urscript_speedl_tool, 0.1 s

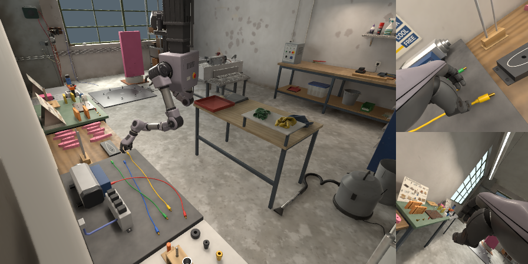R -489 604 2111, -59 75 30, -68 -66 32, 37, tips 15 21 125, 23 73 125, 5 73 125, -11 40 66, -27 38 59. L -537 927 1394, -4 100 4, 74 0 67, 37, tips 15 -21 124, 23 -73 125, 5 -73 125, -11 -40 66, -27 -38 59. Base. Camera 989, 1 48 88, 100 -1 0

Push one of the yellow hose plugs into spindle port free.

speedl(in_tool([0.000, 0.000, 0.000, 0.00, 0.00, 0.00]), a=5) # right
rq_move(155) # right
set_thumb([0.000, 0.000, 0.000]) # right
set_index([0.000, 0.000, 0.000]) # right
set_middle([0.000, 0.000, 0.000]) # right
set_ring([0.000, 0.000, 0.000]) # right
set_little([0.000, 0.000, 0.000]) # right
speedl(in_tool([0.047, 0.028, 0.017, -0.03, 0.01, 0.27]), a=5) # left
rq_move(157) # left
set_thumb([0.000, 0.000, 0.000]) # left
set_index([0.000, 0.000, 0.000]) # left
set_middle([0.000, 0.000, 0.000]) # left
set_ring([0.000, 0.000, 0.000]) # left
set_little([0.000, 0.000, 0.000]) # left
set_base([0.000, 0.000, 0.00])
